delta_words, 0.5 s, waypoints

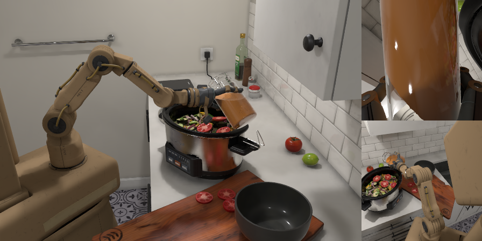R 160 414 1023, 97 12 23, -23 78 58, 72, tips 0 -43 122, 10 45 123, -10 42 123. Camera 724, -1 43 90, 100 3 0

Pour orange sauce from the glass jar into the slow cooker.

R left 12 down 16 away 18 tipnear 16 tipright 10 close 15t500530496i500473498m500474497
